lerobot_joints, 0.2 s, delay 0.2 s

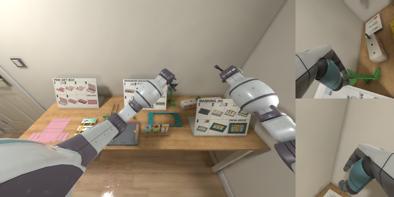R joints 69 31 -51 70 0 -69 89, 990 -357 335, 55 -9 -83, 53 -73 43, 17, tips 21 32 153, 23 84 155, 9 54 93. L joints 52 14 -33 86 18 -70 -6, 856 67 231, 30 21 -93, -82 55 -14, 0, tips 21 -47 153, 24 -73 154, 9 -55 79. Torso joints 564. Base. Head 19 42. Camera 113 27 752, 71 24 -66, 33 -95 0
{"right_j1.pos": 69.1, "right_j2.pos": 31.3, "right_j3.pos": -50.6, "right_j4.pos": 69.8, "right_j5.pos": 0.2, "right_j6.pos": -68.9, "right_j7.pos": 88.7, "right_grip.pos": 14, "right_thumb_x.pos": 21.3, "right_thumb_y.pos": 31.5, "right_thumb_z.pos": 153.2, "right_index_x.pos": 22.6, "right_index_y.pos": 84.3, "right_index_z.pos": 154.8, "right_middle_x.pos": 8.9, "right_middle_y.pos": 54.0, "right_middle_z.pos": 92.6, "left_j1.pos": 51.6, "left_j2.pos": 14.5, "left_j3.pos": -32.5, "left_j4.pos": 86.3, "left_j5.pos": 18.2, "left_j6.pos": -70.0, "left_j7.pos": -6.1, "left_grip.pos": 0, "left_thumb_x.pos": 21.2, "left_thumb_y.pos": -46.6, "left_thumb_z.pos": 152.6, "left_index_x.pos": 24.1, "left_index_y.pos": -73.4, "left_index_z.pos": 154.3, "left_middle_x.pos": 9.0, "left_middle_y.pos": -54.9, "left_middle_z.pos": 78.9, "t1.pos": 564.4, "forward.pos": 0.0, "left.pos": 0.0, "turn_left.pos": 0.0, "pan.pos": 19.1, "tilt.pos": 41.6}

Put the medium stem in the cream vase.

{"right_j1.pos": 69.1, "right_j2.pos": 31.3, "right_j3.pos": -50.5, "right_j4.pos": 69.8, "right_j5.pos": 0.3, "right_j6.pos": -68.9, "right_j7.pos": 88.7, "right_grip.pos": 14, "right_thumb_x.pos": 21.5, "right_thumb_y.pos": 31.5, "right_thumb_z.pos": 153.2, "right_index_x.pos": 22.5, "right_index_y.pos": 84.0, "right_index_z.pos": 154.8, "right_middle_x.pos": 8.8, "right_middle_y.pos": 54.1, "right_middle_z.pos": 92.8, "left_j1.pos": 56.7, "left_j2.pos": 10.1, "left_j3.pos": -45.3, "left_j4.pos": 79.0, "left_j5.pos": 9.5, "left_j6.pos": -59.9, "left_j7.pos": -7.8, "left_grip.pos": 0, "left_thumb_x.pos": 22.3, "left_thumb_y.pos": -58.4, "left_thumb_z.pos": 149.0, "left_index_x.pos": 26.0, "left_index_y.pos": -61.5, "left_index_z.pos": 150.3, "left_middle_x.pos": 9.0, "left_middle_y.pos": -55.0, "left_middle_z.pos": 78.8, "t1.pos": 564.1, "forward.pos": 0.0, "left.pos": -0.1, "turn_left.pos": 0.0, "pan.pos": 19.1, "tilt.pos": 41.6}
